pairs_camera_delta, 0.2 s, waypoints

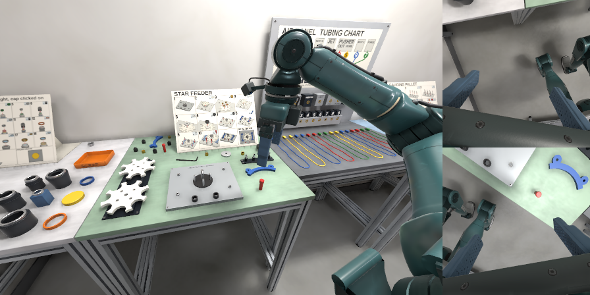R 122 4 391, -2 86 51, 52 -43 74, 110. L -403 126 191, 0 87 50, 98 9 -16, 110. Base. Head -24 30. Camera 405, 0 -87 -50

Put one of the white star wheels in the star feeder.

R: position x=+0 y=+0 z=+0 | L: position x=+0 y=+0 z=-1 rotation rx=+0.0 ry=+0.1 rz=+0.3 | base forward=+51 left=-32 turn_left=-3.0
